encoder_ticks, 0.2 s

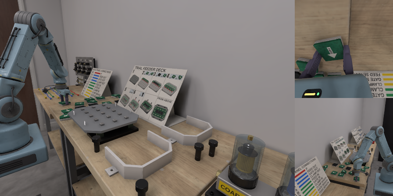R joints -30 23 16 125 -21 39 33, 346 270 19, -1 -1 -100, -19 98 0, 54. Torso joints 429. Base. Camera 115 -850 315, 64 72 -26, 75 -66 2
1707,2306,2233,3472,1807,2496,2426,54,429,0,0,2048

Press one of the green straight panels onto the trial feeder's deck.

1735,2271,2249,3466,1810,2545,2369,45,429,0,0,2048
